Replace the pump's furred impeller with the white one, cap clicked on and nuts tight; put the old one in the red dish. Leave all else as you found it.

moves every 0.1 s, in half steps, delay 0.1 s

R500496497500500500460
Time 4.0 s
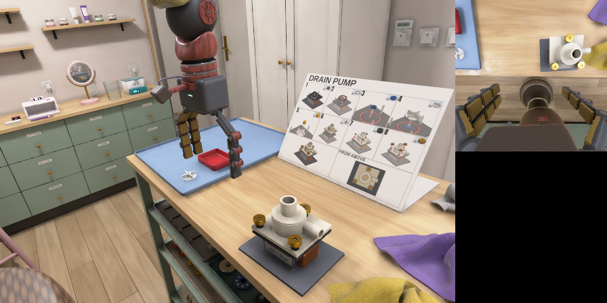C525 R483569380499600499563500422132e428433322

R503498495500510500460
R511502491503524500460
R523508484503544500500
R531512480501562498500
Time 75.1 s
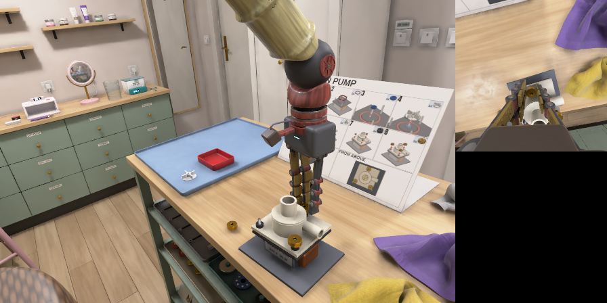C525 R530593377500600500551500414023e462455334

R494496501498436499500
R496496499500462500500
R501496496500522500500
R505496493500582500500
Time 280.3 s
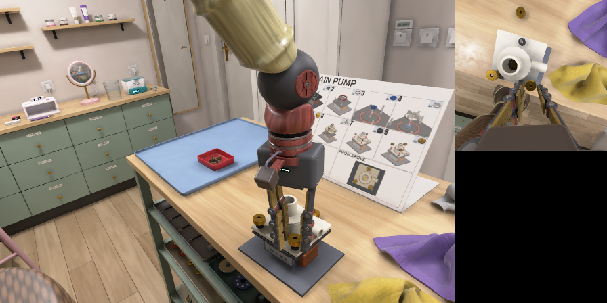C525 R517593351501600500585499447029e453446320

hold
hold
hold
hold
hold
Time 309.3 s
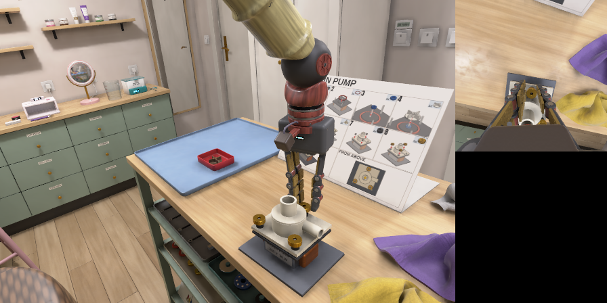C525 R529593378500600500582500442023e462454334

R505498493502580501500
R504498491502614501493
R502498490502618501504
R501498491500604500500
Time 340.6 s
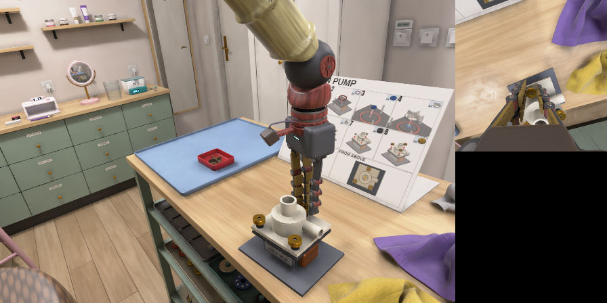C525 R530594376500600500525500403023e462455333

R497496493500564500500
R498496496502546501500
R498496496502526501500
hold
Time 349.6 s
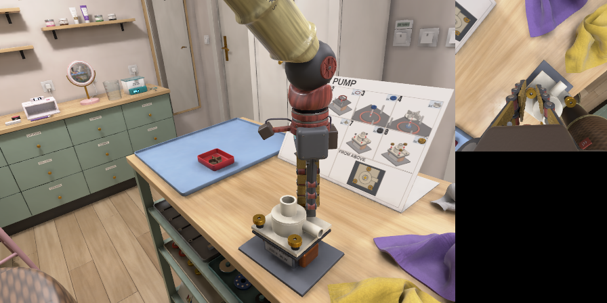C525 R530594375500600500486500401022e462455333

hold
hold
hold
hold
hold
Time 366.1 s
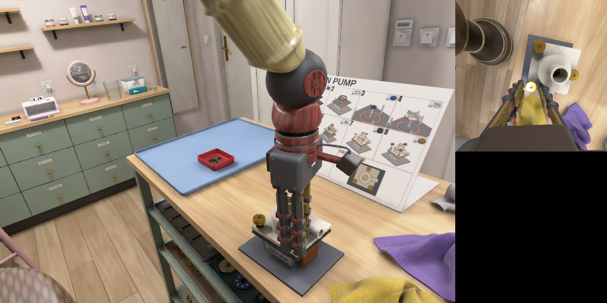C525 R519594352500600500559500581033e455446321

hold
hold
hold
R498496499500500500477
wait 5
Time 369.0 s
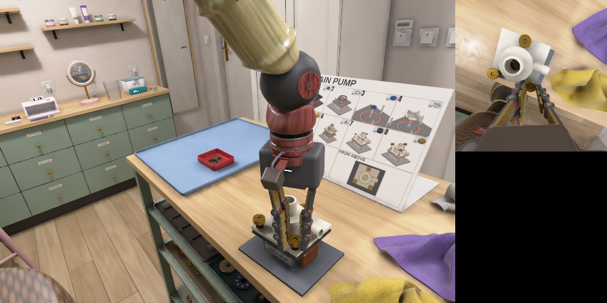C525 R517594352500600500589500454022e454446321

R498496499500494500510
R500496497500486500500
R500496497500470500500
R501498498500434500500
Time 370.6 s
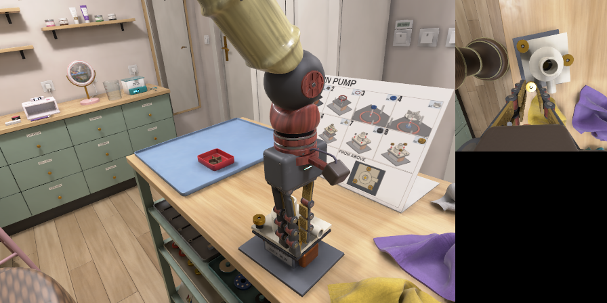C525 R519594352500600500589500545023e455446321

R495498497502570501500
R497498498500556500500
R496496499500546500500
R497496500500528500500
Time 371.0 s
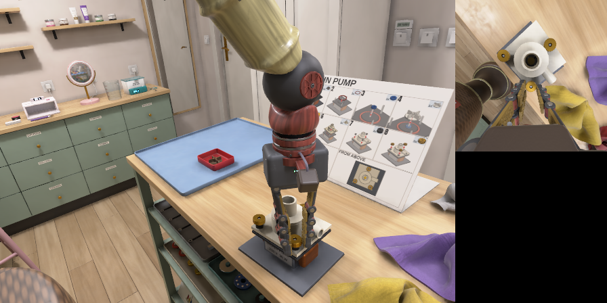C525 R518594351500600500600500501024e454446321

R498496499
hold
hold
R497496498500530500500
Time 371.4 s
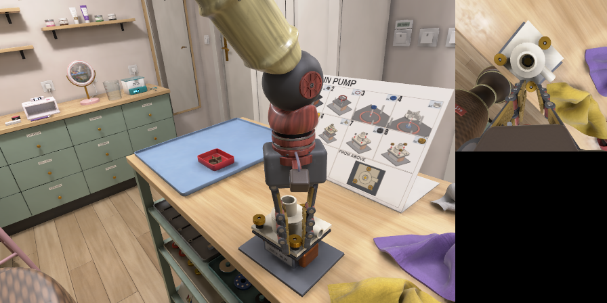C525 R518594351500600500600500493024e454446321

R496496499500558500500
R496496499500562500500
R497496500502546501500
R497496500503526500500
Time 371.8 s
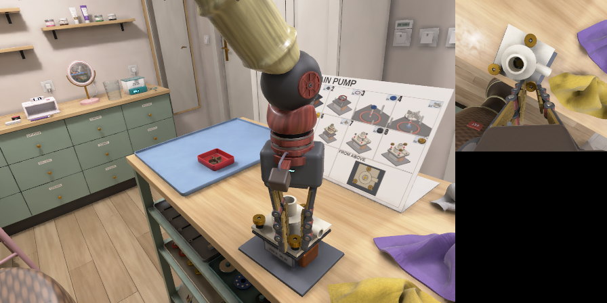C525 R517594351500600500592500462022e454446321

R498496499
hold
hold
R498496499500500500514
R498496499500496500510
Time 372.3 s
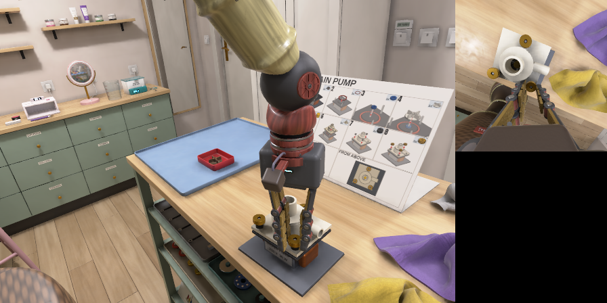C525 R517594352500600501589500455022e454446320

R500496497500488500500
R500496497498472499500
R501496498498434499500
R503498500498398499500
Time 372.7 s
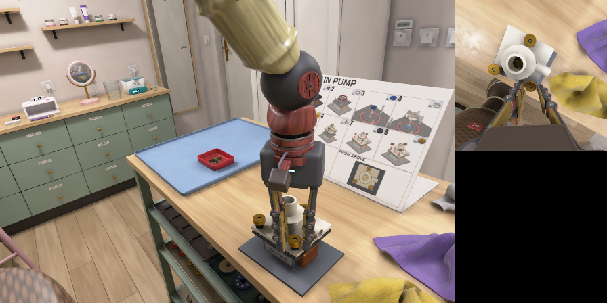C525 R518594351500600500593500464029e454446320

R506498499500378500500
R506498499500376500500
R504496501498388499500
R502498501498404499478
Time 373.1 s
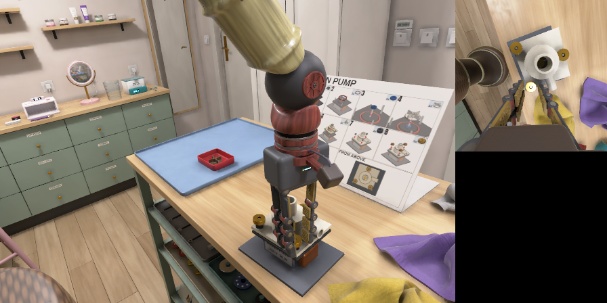C525 R519594352500600500587500549032e455446321

R499498502498428499500
R499498502500456500500
R497496498500514500500
R496496495502568501500
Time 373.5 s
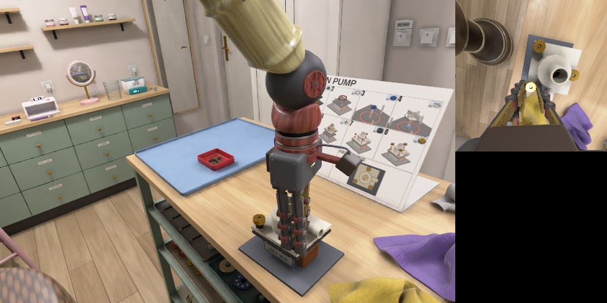C525 R519594352500600500559500581024e455447321

R493496495503598500500
R493496495500600500500
R495496497500586500500
R496496495500568500500
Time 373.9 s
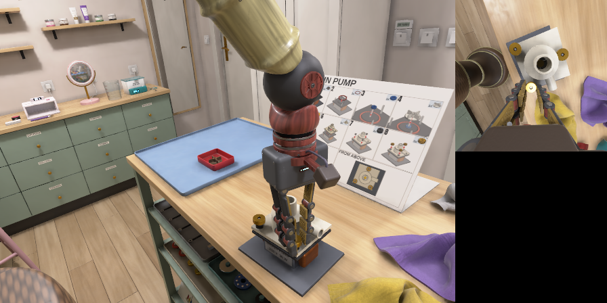C525 R519594352500600500593500537023e454446321

R495496497500556500500
R497496498500544500500
R497496500502528501500
hold
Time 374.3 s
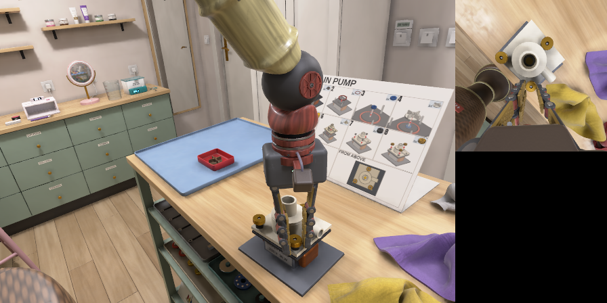C525 R518594351500600500600500496024e454446321

R498496499
hold
hold
R498496499500522500500
R496496499500540500500
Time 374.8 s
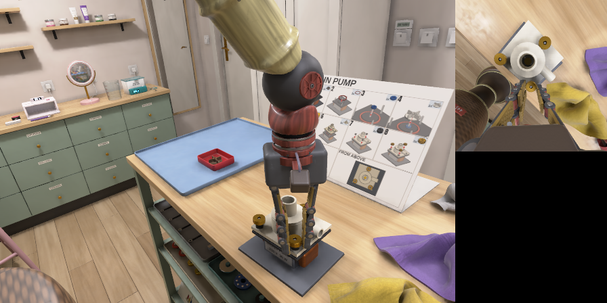C525 R518594351500600500600500493024e454446320

R496496499500542500500
R497496500500530500500
R498496499500516500500
hold
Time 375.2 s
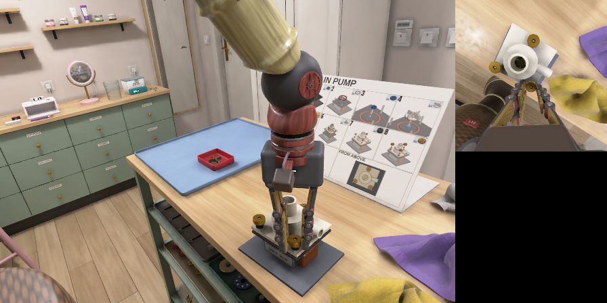C525 R518594352500600500595500468023e454446321

hold
R497496498500498500515
R498496499500494500509
R500496497500484500500
R500496497500470500500
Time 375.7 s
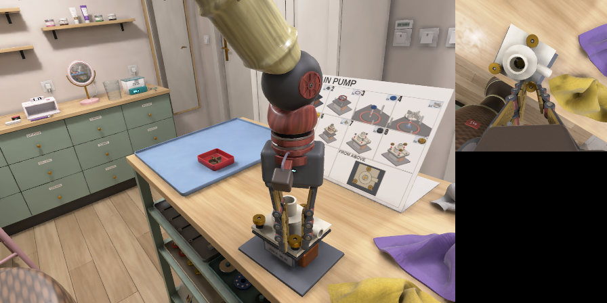C525 R518594352500600500595500469023e454446321

R501496496500436500500
R502498497500404500500
R506498499498386499500
R504498501500386497500
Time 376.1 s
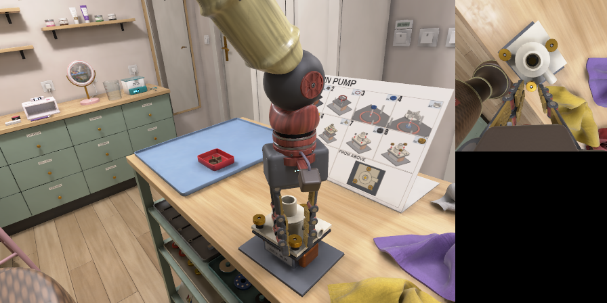C525 R518594351499600500598500518032e454446320

R503496502500400497500
R502496501500420500478
R502496501500440500500
R500498500500462500500
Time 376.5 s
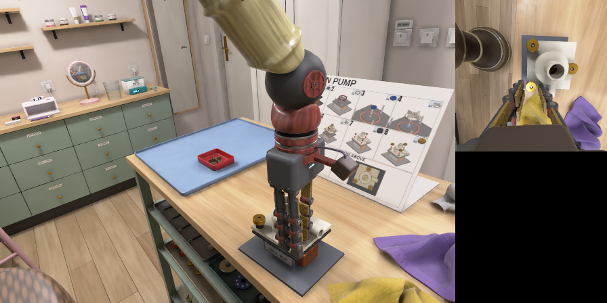C525 R519594352500600500567500574032e455447321

R497498498500520500500
R495498497500578500500
R493496495500602500500
R493496495500594500500
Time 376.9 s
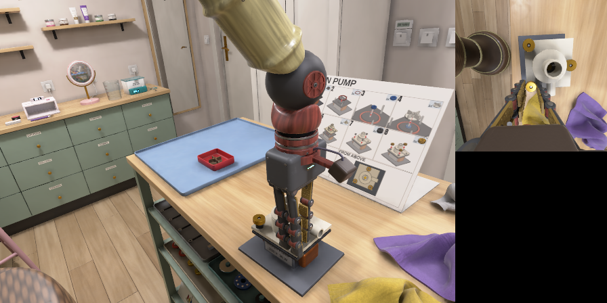C525 R519594352500600500583500556025e455447321

R494496498503572500500
R497496498503550500500
R497496498500528500500
hold
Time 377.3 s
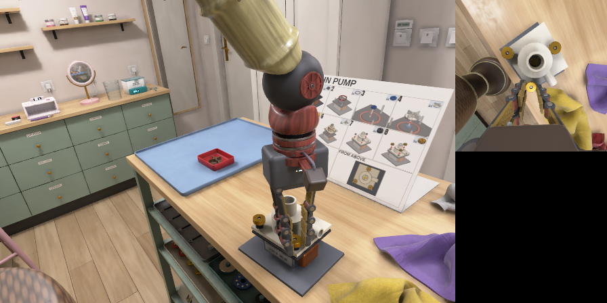C525 R518594352500600500599500517023e454446320

hold
hold
R498496499502502501514
R498496499502502501510
hold
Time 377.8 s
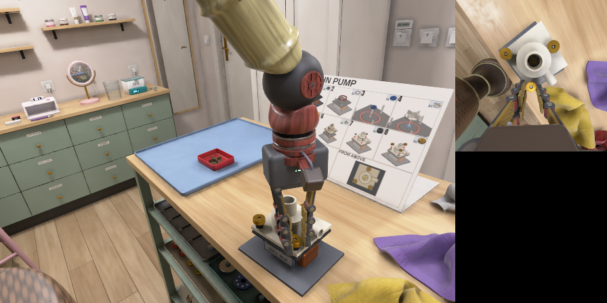C525 R518594351500600500599500513023e454446321

R498496499500502500500
hold
hold
hold
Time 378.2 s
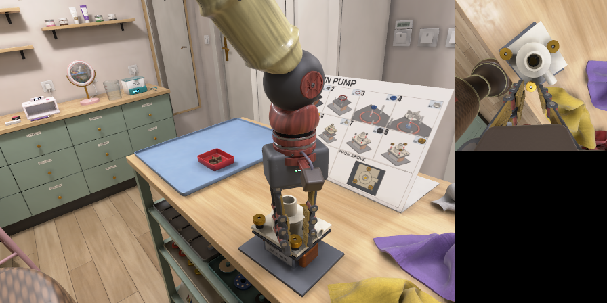C525 R518594351500600500599500512033e454446321

hold
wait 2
R493478503500508500500
R486460510500518500500
R474448526501540498500
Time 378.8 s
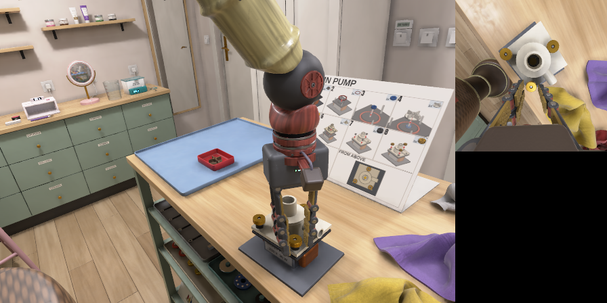C525 R518593352500600500599500510033e454446320

R459452537500558500500
R452460547502572501500
R450472550502576501500
R451486549500578503500
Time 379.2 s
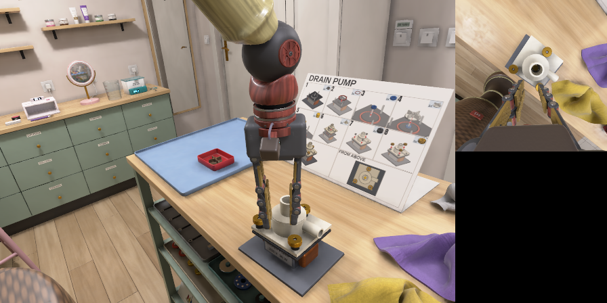C525 R511584359501600500597499474033e445441320

R456496545500572503500
R468510531502552501500
R481518516502530501500
R492514504502512501500
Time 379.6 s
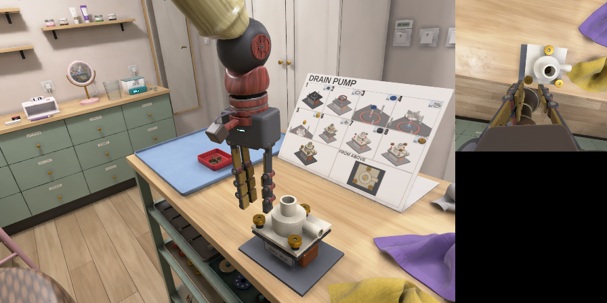C525 R503582367500600499576499435033e441440324

R498504499
hold
hold
hold
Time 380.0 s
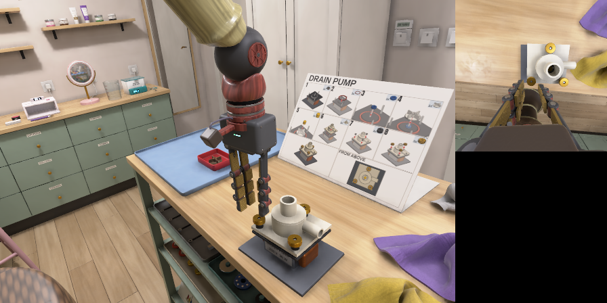C525 R502585369500600500570500428033e442441325

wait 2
R500498497
R501498496
hold
R500498497
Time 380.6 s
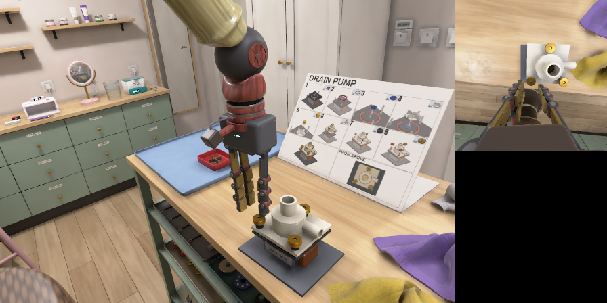C525 R502585369500600500570500429033e442441325

hold
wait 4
R500510497
R500522497
R500532497
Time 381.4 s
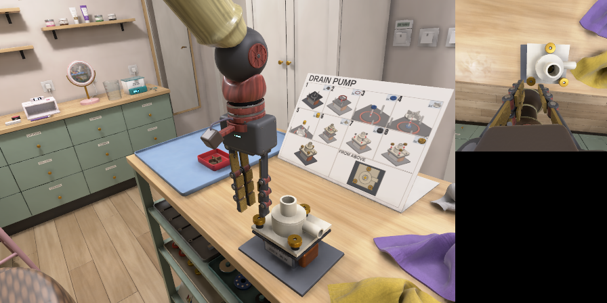C525 R502586369500600500570500429033e442441325

R502530501
R502524501
R500516500
R500506497
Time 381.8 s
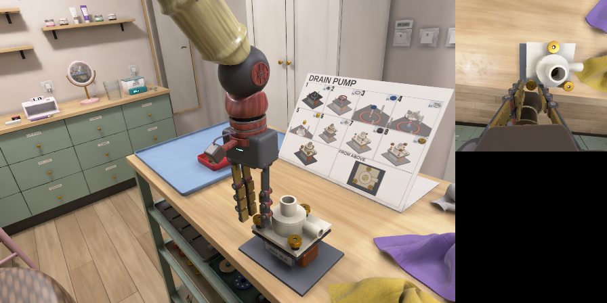C525 R502593369500600500570500429033e446444328

R500500497
hold
hold
R500498497500500500477
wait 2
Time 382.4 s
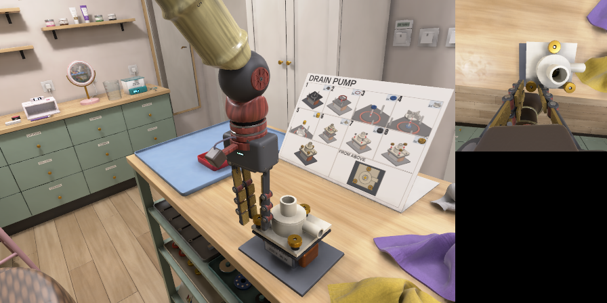C525 R502594369500600500570500429033e447445328

hold
hold
hold
hold
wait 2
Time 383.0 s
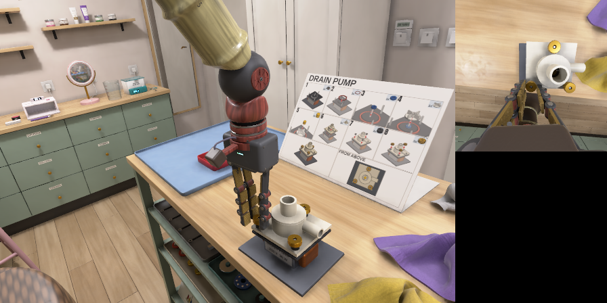C525 R502594369500600500570500429025e447445328

hold
hold
hold
R498496499500526500500
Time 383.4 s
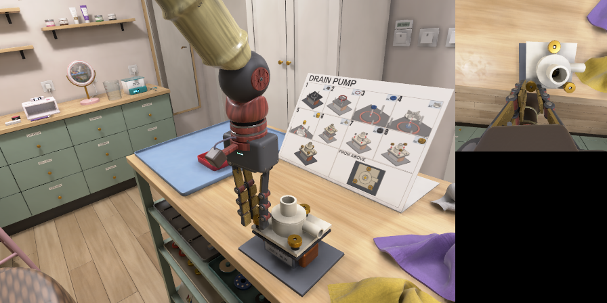C525 R502594369500600500570500429022e447445328

R497496500502574501500
R498496503502612501500
R498496503502626501500
R499496504503624500500
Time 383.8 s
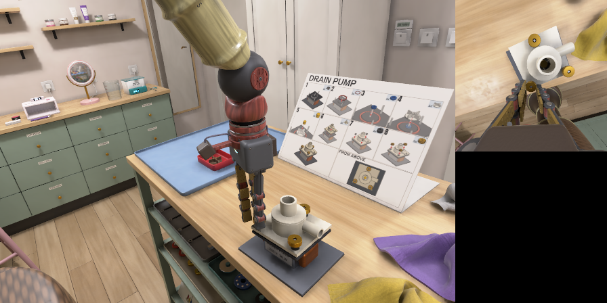C525 R502594370500600499523500403022e447445328

R500496503503616500500
R502496501503596500500
R502496501503570500500
R501496498503542500500
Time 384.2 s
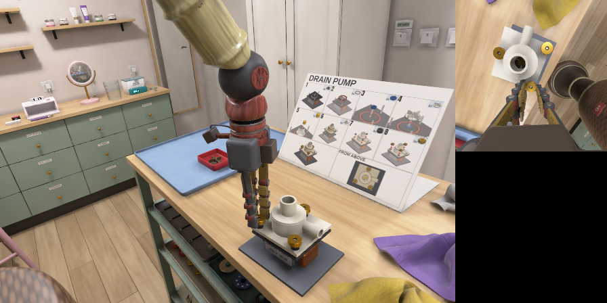C525 R502594371500600499451499413022e447445329

hold
hold
hold
R500496497500498500514
R500496497500494500510
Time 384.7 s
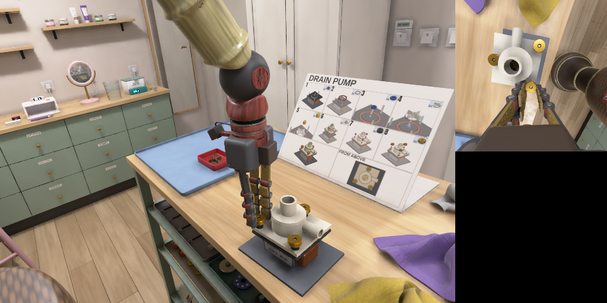C525 R502594371500600500440500420022e447445329

R498496496501486498500
R499496494501470498500
R497496493500434500500
R497496493498398499500
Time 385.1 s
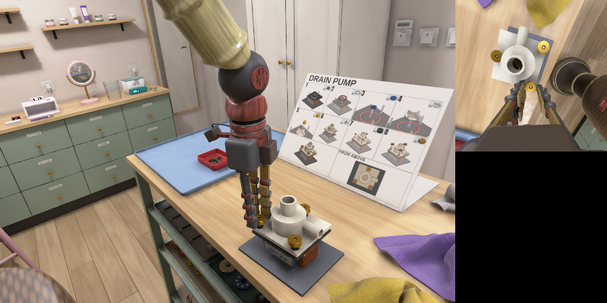C525 R502594371500600500453500412029e447445329

R499498492498378499500
R501498491498376499500
R501498491500386500500
R502496494500404500478
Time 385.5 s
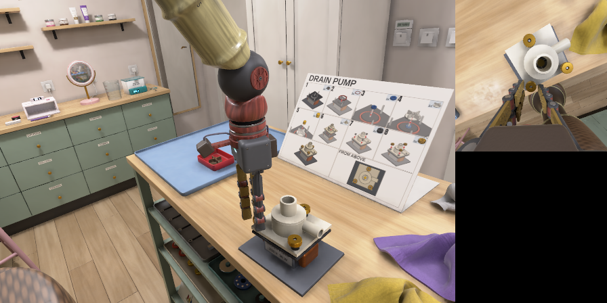C525 R502594369500600500534500406032e446445328

R502496494500428500500
R501498496500456500500
R498498499500514500500
R497498500500568500500
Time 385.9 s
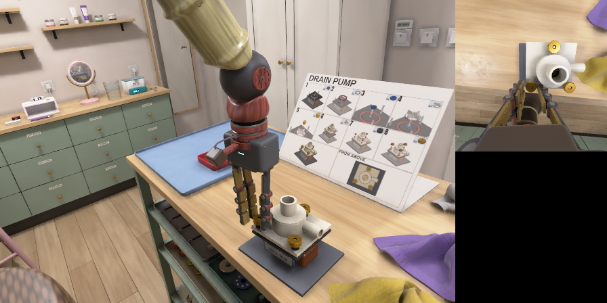C525 R502594369499600500570500428028e447445328

R496496502500598500500
R496496502501600498500
R499496502503586500500
R499496502502568501500
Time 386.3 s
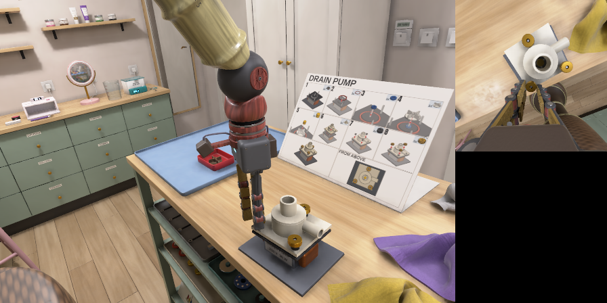C525 R502594370501600500513500401024e446445328

R500496500502554501500
R500496500502542501500
R498496499500526500500
hold
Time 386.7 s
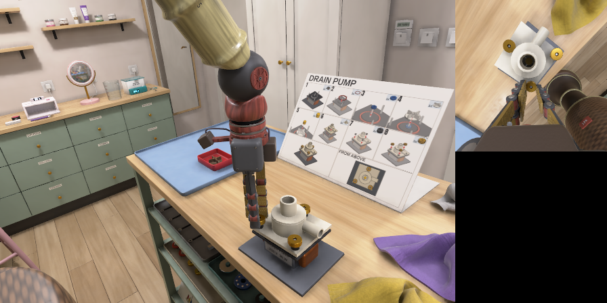C525 R502594370500600500481500402022e446445329

hold
R500496497
hold
R500496497502516501500
R500496500502544501500
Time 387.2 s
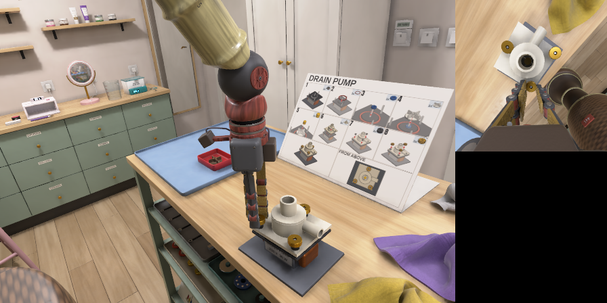C525 R502594370500600500476500403022e446445329

R500496500502560501500
R500496500501556498500
R501496498501538498500
R500496497500520500500
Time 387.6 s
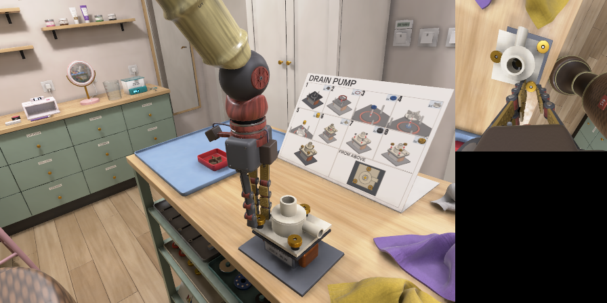C525 R502594371500600500445500417022e447445329

R500496497
hold
hold
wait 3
Re510494510
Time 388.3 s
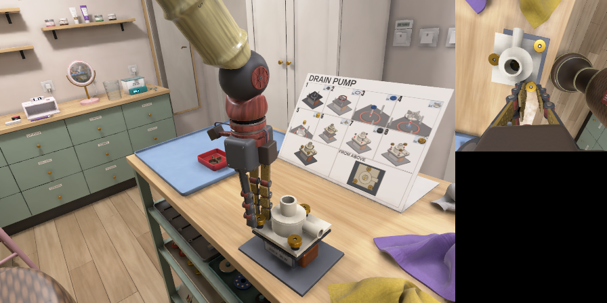C525 R502594371500600500441500419022e447445329

hold
hold
hold
R498496496500500500515
R498496496500496500510
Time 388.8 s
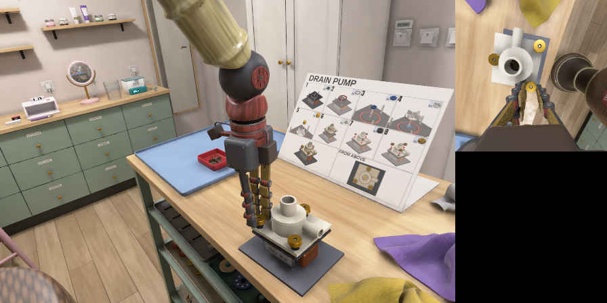C525 R502594371500600500441500419022e447445329

R498496496500488500500
R499496494500472500500
R499496494500434500500
R497496493500398500500
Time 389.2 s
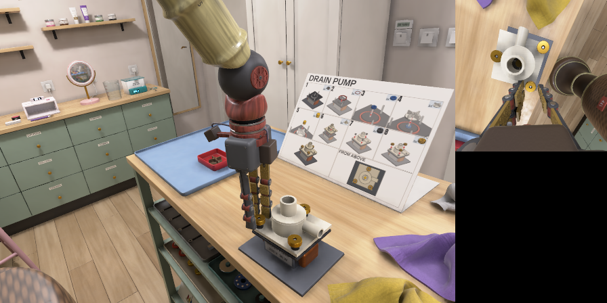C525 R502594370500600500453500412032e447445329

R499496492500378500500
R500498490500376497500
R501498491500386497500
R502498494498404499478
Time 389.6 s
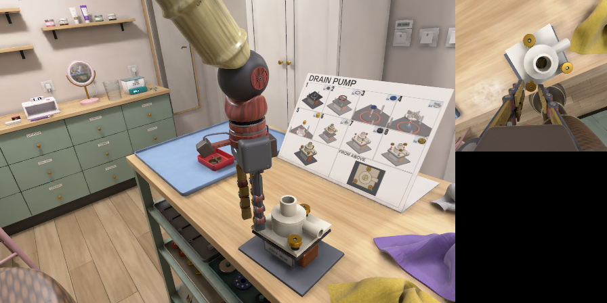C525 R502594369500600500534500406032e447444328

R502496494500428500500
R501496496500458500500
R500496497500514500500
R497496500500566500500
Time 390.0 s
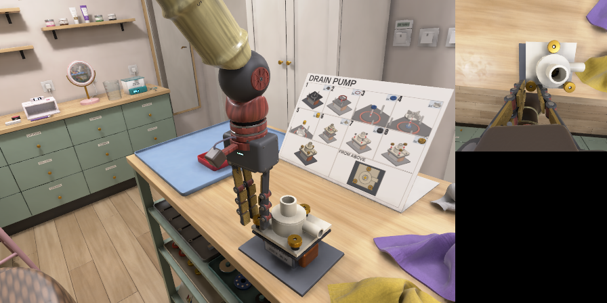C525 R502594369500600500569500428025e447444328

R496496502502596501500
R498496503502602501500
R500496503502588501500
R502496501502570501500
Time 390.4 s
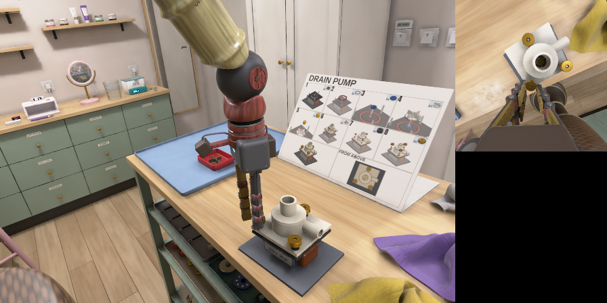C525 R502594370500600500513500401023e446445328

R501498498502554501500
R498498499500544500500
R500498497500528500500
hold
